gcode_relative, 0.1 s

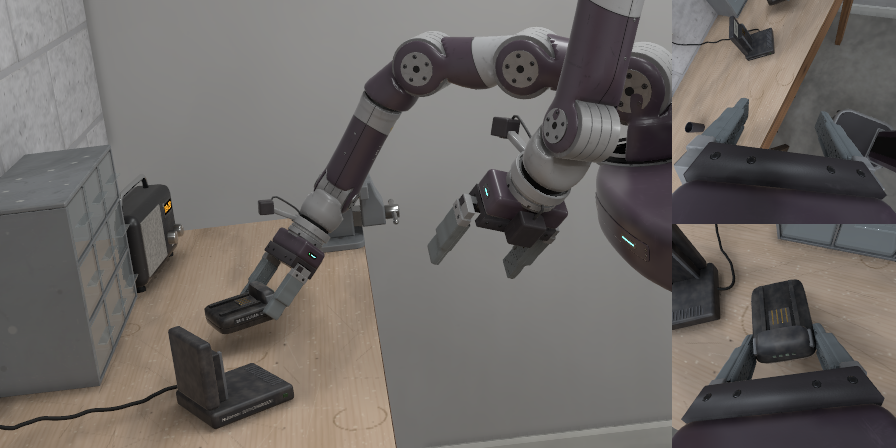R 650 -350 64, 65 30 -70, 47 -88 6, 77. L 349 128 265, 49 -48 -73, -87 -30 -38, 94. Camera 496 1381 699, 1 -96 -29, -99 2 -11

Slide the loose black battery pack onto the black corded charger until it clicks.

T1 G91 G1 X-4.9 Y8.4 Z15.9 A-6.4 B0.9 C0.3 S66.9
